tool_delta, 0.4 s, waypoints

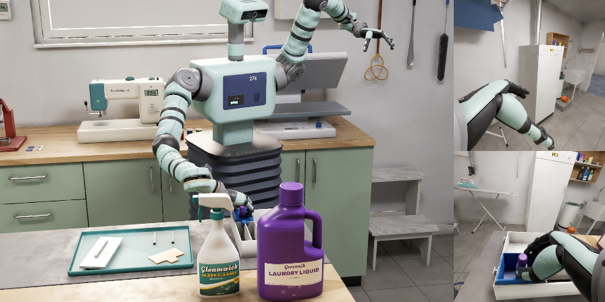R 34 670 1601, 21 79 57, 95 -2 -31, 27, tips 13 20 105, 18 60 106, 4 59 105. L 580 246 2177, -1 65 -76, -98 15 14, 81, tips 13 10 103, 18 -89 104, 3 -89 105. Base. Camera 750, -1 29 96, 100 2 0

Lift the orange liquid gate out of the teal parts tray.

R516500479500500500499t500500500i500499500 L500500500 B500500500
